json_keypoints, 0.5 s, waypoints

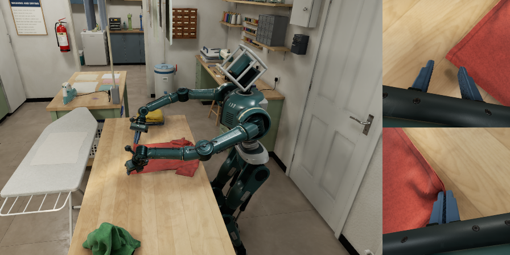R 679 -154 915, 28 48 -83, 87 -50 0, 2. L 692 174 924, 27 -48 -83, -87 -48 0, 45. Base. Camera 611 1366 1790, -17 -87 -46, -98 18 2
{"right": {"points": [645.0, -211.8, 1014.7, 669.2, -148.5, 915.0, 688.6, -159.8, 915.1]}, "left": {"points": [660.2, 232.5, 1024.5, 664.1, 158.8, 924.5, 720.7, 190.1, 924.5]}, "base": [0.0, 0.0, 0.000]}

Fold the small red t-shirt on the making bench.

{"right": {"points": [644.8, -212.0, 1014.6, 670.2, -149.5, 914.9, 687.5, -159.5, 915.0]}, "left": {"points": [606.2, 194.2, 1089.6, 601.6, 124.5, 986.8, 660.8, 150.9, 986.7]}, "base": [-0.3, 0.1, 0.000]}
